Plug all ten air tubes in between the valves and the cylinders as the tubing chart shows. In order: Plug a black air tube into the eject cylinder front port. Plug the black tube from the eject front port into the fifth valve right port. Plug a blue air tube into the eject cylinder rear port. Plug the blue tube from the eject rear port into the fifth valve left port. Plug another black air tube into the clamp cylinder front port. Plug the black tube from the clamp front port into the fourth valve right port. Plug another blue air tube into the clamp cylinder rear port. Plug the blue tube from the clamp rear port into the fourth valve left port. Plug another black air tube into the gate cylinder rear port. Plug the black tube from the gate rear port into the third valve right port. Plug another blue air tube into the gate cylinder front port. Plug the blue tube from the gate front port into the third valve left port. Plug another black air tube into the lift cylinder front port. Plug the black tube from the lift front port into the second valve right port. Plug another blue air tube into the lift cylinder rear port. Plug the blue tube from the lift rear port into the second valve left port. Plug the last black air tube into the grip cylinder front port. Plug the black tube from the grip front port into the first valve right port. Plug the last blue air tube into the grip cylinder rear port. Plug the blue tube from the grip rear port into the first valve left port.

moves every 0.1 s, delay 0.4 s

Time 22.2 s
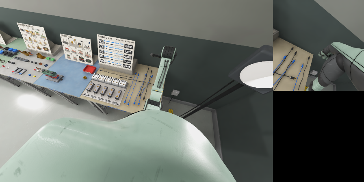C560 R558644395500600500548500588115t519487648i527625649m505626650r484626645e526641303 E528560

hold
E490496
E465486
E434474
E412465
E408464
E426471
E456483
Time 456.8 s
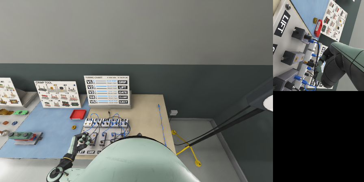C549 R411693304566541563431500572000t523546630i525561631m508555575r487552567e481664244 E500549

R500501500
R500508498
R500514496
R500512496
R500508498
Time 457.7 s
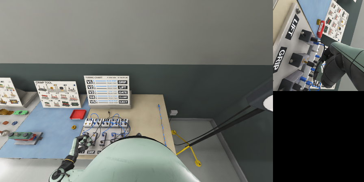C549 R411699302566541563431500572000t523546630i525561631m508555575r487552567e481664243 E500549

R499502497t501514492i503487491
R498502495t502516491i504485490m500500501r500499500
R498501494t502518489i504483488
R498501494t502521487i504481486
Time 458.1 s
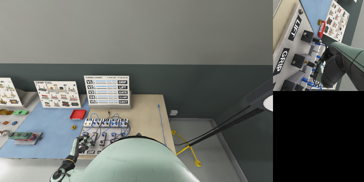C549 R411701302566541563431500572000t523546630i525561631m508555575r487552567e481664243 E500549

Rt503523485i505480484
R499501499t503524484i505478483
hold
hold
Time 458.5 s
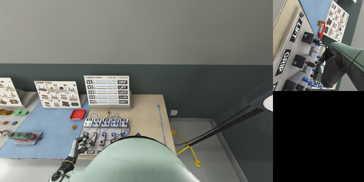C549 R410701300566541563431500572000t523546630i525561631m508555576r487552567e480664243 E500549

R500503500
R500505500
R500508499
R500510499
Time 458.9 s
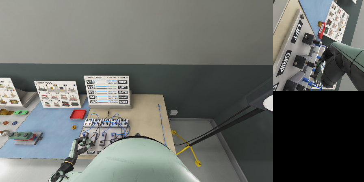C549 R410701300566541563431500572000t523546630i525561631m508555576r487552567e480664243 E500549

R501510500
R500508500
R500506500
R500503500
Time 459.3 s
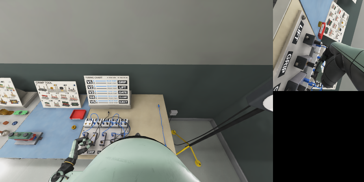C549 R409702299566541563431500572000t523546630i525561631m508555576r487552567e479664243 E500549

R500501500
R500500500
R500499500
hold
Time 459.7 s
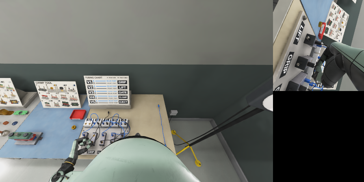C549 R409703300566542563431500572000t523546630i525561631m508555576r487552567e479663243 E500549

hold
Ri505479483
Rt502517489i503487489m500499503r500499503
Rt500502495i500502496m500499505r500499506
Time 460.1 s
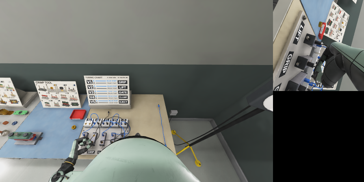C549 R410702299566541563431500572000t523546630i525561631m508555576r487552567e480664243 E500549

Rt499492499i498514499m500497510r500497511
Rt499490499i498515500m499499510r500498509
Rt500488501i498515502r500499506
Rt500495501i499509501m500500503
Ri499506500m500500502r500500501
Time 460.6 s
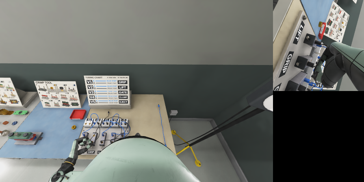C549 R410702299566541563431500572000t523546629i525563630m508554578r487551570e479664243 E500549

Rt500502499i500498499
Rt501507497i502490497m500500498r500500498
Rt502512495i503485495m500500496r500500496
Rt502514495i503485494
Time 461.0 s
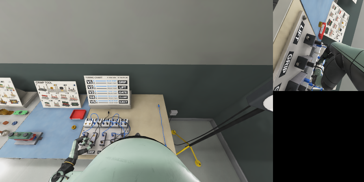C549 R410702299566541563431500572012t522535628i523579631m508552588r487549579e480664243 E500549

Rt501508497i501492497m500500496r500500496
Rt498490504i497511505m500500503r500500504
Rt498486505i497515506m500500503
R498499499t498486505i497516506m500500503
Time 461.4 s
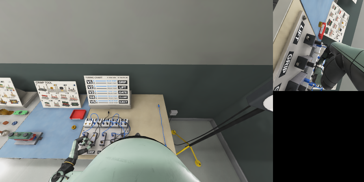C549 R410702299566541563431500572001t523541626i525571628m508552587r487549577e480664243 E500549

R496498496t499496502i498509503m500501503
R493494493t500501500
R491489491i499501500
R489482489500500501500i501496499
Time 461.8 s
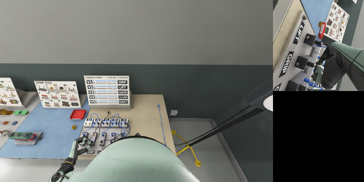C549 R410702299566541563431500572005t523539628i524574630m508552587r487548579e480664243 E500549

R489476489500501502500i501494498
R493473492499501505500
R496474495499502509500
R498476498498503512500
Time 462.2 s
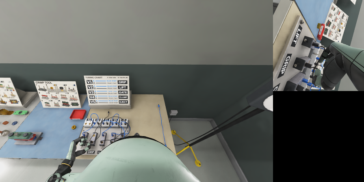C549 R407700297566541563431500572013t522536629i522583633m508553590r487549580e477663242 E500549

R500479500497504515500i500499500
R502482501497504516500
R502483503498505516500
R504484508498507515500
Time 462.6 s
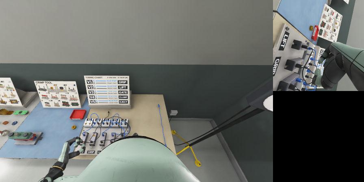C549 R403689293563547561432495573010t522536629i523577631m508553590r487549580e475663241 E500549

R506487512497508515500
R507489516497509514500
R509490519498510513500
R509490520498510513500
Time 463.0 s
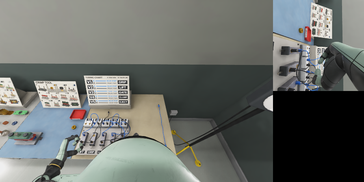C549 R403681293553564555440483578010t522536629i523577631m508553590r487549580e478663242 E500549

R509490519498510513500
R509490519498511513500
R510490520499511513500
R510490521499511513500
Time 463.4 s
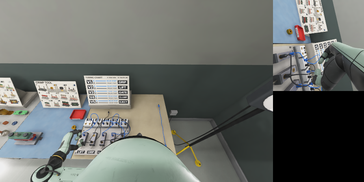C549 R406676299544578545456475586010t522536629i523577631m508553590r487549580e479663244 E500549

R510491521499512513500
R510491521499512513500
R510492522500512512500
R511495523500512511500
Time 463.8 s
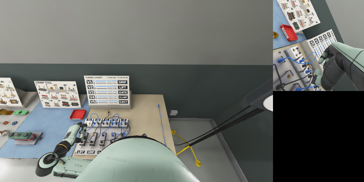C549 R410672308533587536476471593010t522536629i523577631m508553590r487549580e480663246 E500549

R512498524499513511500
R512500525499514511500
R512500526499514510500
R512500526499514510500
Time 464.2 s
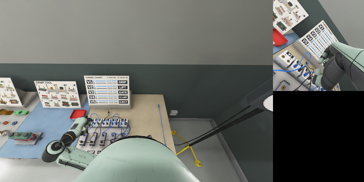C549 R414668317521593529500470595010t522536629i523577631m508553590r487549580e479663249 E500549

R513501526499514510500
R513502526500514509500
R513503527500515509500
R512507527499515508500
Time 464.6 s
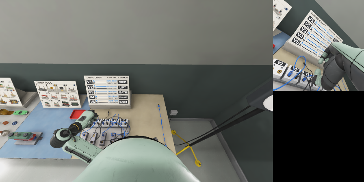C549 R419668328511597524525474593010t522536629i523577631m508553590r487549580e478663253 E500549

R511512527498515507500
R510518526496516506500
R510524525495516505500
R508528523495516503500
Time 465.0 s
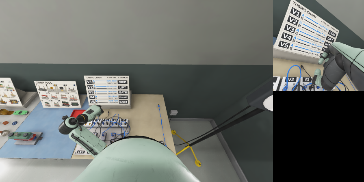C549 R424669340501598521548481585010t522536629i523577631m508553590r487549580e476661259 E500549

R506530521494515502500
R506531517494514501500
R505532514494513500500
R503534510496510500500
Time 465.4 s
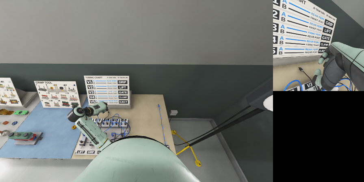C549 R429677351496599516569491572010t522536629i523577631m508553590r487549580e473659266 E500549

R502534507498506500500
R501531503499502500500
R501526501
R501519500500500500500
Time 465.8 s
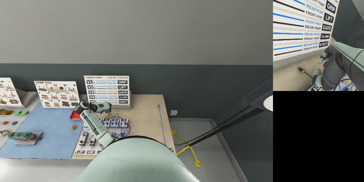C549 R431692359497600507584499555010t522536629i523577631m508553590r487549580e469655275 E500549

R500511500
R499505500
hold
hold
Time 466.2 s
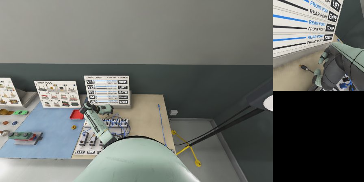C549 R432706361498600505586500550010t522536629i523577631m508553590r487549580e468654277 E500549

hold
R500504501
R500510502
R499515503
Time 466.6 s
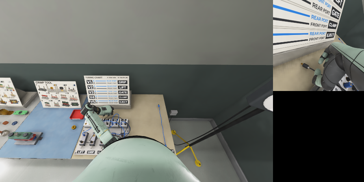C549 R432709361498600505587500550010t522536629i523577631m508553590r487549580e468654277 E500549

R498517503
R498515503
R499512502
R500510500
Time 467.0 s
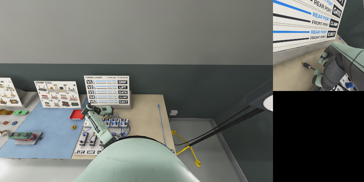C549 R432712361498600505587500550010t522536629i523577631m508553590r487549580e468654277 E500549

R501508499
R500506500
R500504500
R500502500
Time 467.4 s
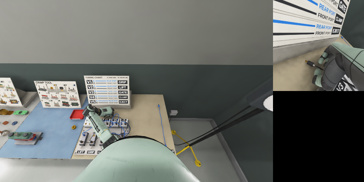C549 R431718362498600505587500550010t522536629i523577631m508553590r487549580e467653278 E500549

hold
hold
Rt500501500i500498500
R500499500t500504500i501495500
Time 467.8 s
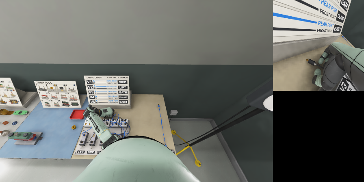C549 R431721362497600505587500550010t522536629i523577631m508553590r487549580e467653279 E500549

Ri501495500
Ri501495500
Rt500502500i500495500
Ri500495500
Rt500503500i500495500
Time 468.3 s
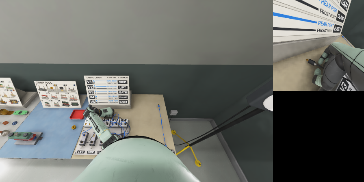C549 R431721362497600505587500550006t522538629i524574631m508553590r487549580e467653278 E500549

Rt500504500i501495500
Rt500505499i501495499
Rt500505500i501495499
Rt500505500i500495499
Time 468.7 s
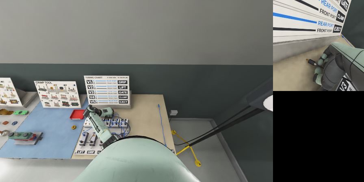C549 R431721362497600505587500550000t522541629i524568631m508553590r487549580e467653279 E500549

Ri500495499
Rt502508495i502491495m500499498r500500498
R500498500t503517489i504483488m500499496r500500496
R500497499t504524484i505478482
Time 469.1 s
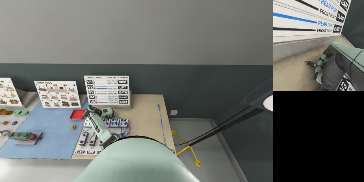C549 R431721362497600505587500550000t522545629i525564631m508553590r487549580e467653278 E500549

R500493499t503523486i504478484m500500496r500500496
R500489499m500500496r500500497
R500481499i504480486m500500496r500500497
R501474499m500500496r500501497
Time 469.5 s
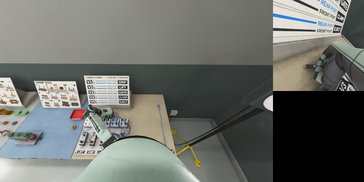C549 R431720362497600505587500550000t523546628i526562630m508552588r487549577e467653278 E500549

R500471500m500500496r500501497
R500472500m500500496r500501497
R500479499m500500496r500501497
R500487499m500500497r500501497
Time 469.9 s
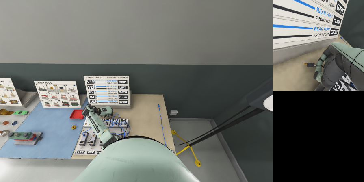C549 R431714362497600505586500550000t523548627i526561629m508553584r487549573e467654278 E500549

R500494500m500501497
Rr500501498
Rm500501498
hold
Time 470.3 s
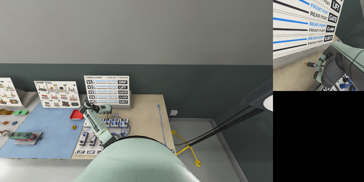C549 R431703361497600505587500550000t523548627i526561629m508553579r487550569e468654277 E500549

hold
hold
hold
R500496499501498500500
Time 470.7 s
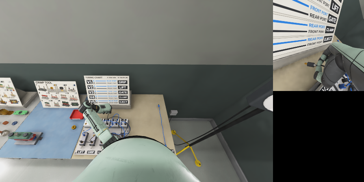C549 R431702361497600505587500550000t523548627i526561629m508554576r487551567e467654278 E500549

R500491497502496500500
R499484495504493500500
R499478493505489499500
R499472491506486498500
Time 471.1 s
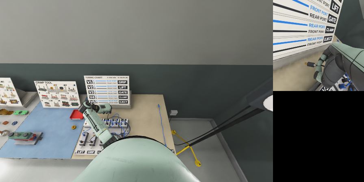C549 R431702361497600505586500550000t523548627i526561629m508554575r487551567e467654278 E500549

R499468490507485497500
R498468488506485495500
R496470486505485494500
R492475484505484493500
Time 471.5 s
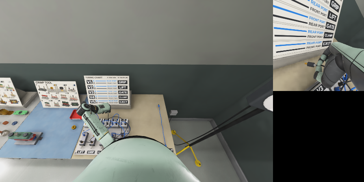C549 R431694359497599511579495562000t523548627i526561629m508554575r487551567e470656273 E500549

R490480482504484492500
R488483480503485491500
R486485479503485491500
R485486479503485491500
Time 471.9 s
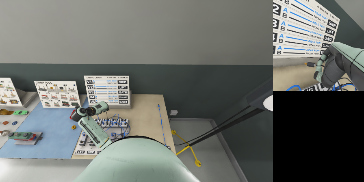C549 R429680354501598520561484577000t523548627i526561629m508554575r487551567e474660266 E500549

R486485480503486490500
R486487481502487489500
R484490482502487489500
R481493485501488488500
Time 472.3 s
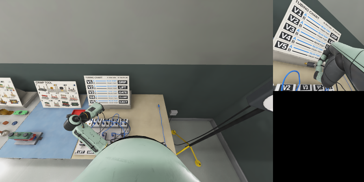C549 R424672345509596526538473588000t523548627i526561629m508554575r487551567e476661260 E500549

R480497489501489487500
R479501492500490486500
R478503494500491486500
R477504495500491485500
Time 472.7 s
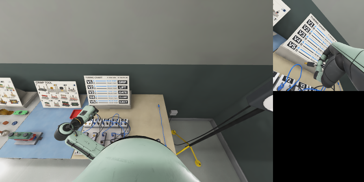C549 R417666337519593533514465592000t523548627i526562630m508554575r487551567e476662256 E500549

R478505496499491485500
R481506497499493485500
R483508498499494484500
R487511500499494484500
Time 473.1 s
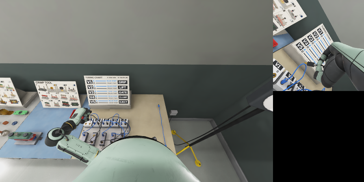C549 R408667334534586537492463593000t523548627i526562630m508554575r487551567e470660255 E500549

R491514502498495484500
R493515502498496484500
R493515503498496484500
R493514503498496484500
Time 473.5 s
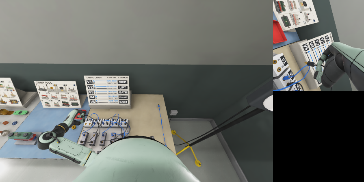C549 R401669333551576540474469591000t523548627i526562630m508554575r487551567e462657256 E500549

R493514503497496483500
R493514503497496484500
R494515502498496485500
R496517501498497488500
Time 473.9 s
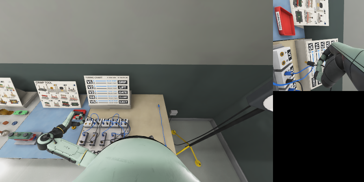C549 R398675335567562542461481590000t523548627i526562630m508554575r487551567e456654257 E500549

R498518501498498491500
R499518501
R499518501499499499500
R499513501
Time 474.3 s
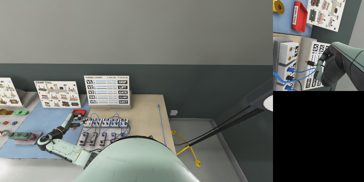C549 R396682336578545544453495588000t523548627i526562630m508554575r487551567e450651259 E500549

R500508500500500500500
hold
hold
R500500500
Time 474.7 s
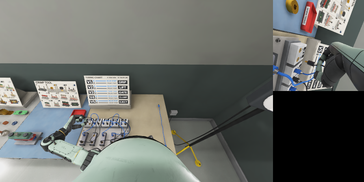C549 R395689336580540544452500588000t523548627i526562630m508554575r487551567e447649260 E500549

hold
hold
hold
R502506499
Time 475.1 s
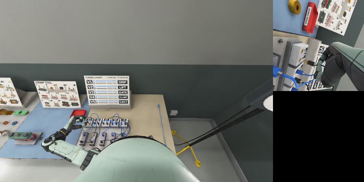C549 R395691336580540544452499588000t523548627i526562630m508554575r487551567e446648260 E500549

R504512498
R503512498
R501508499
R500505500
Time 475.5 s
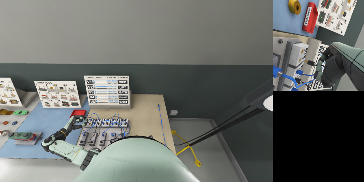C549 R395691336580541544452499588000t523548627i526562630m508554575r487551567e446648260 E500549

R500505500
R500503500
R500502501
R501502502
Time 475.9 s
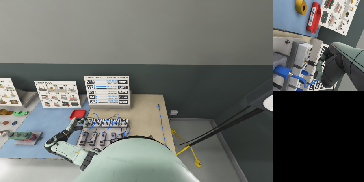C549 R396696335580540544452499588000t523548627i526562630m508554575r487551567e446648260 E500549

R502502503
R503502504
R503502504
hold
